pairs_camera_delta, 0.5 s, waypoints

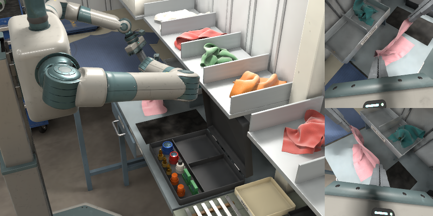R 9 -79 1942, 26 36 90, 91 22 -35, 2. L -68 -201 2115, 47 82 33, -41 54 -74, 2. Base. Camera 1191, -2 -81 -58

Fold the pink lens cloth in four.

R: position x=-8 y=-9 z=-10 rotation rx=-0.1 ry=-0.8 rz=-0.5 grip=-2 | L: position x=-8 y=-9 z=-10 rotation rx=-0.4 ry=+1.5 rz=+0.4 grip=-2 | base forward=+0 left=+0 turn_left=+0.0
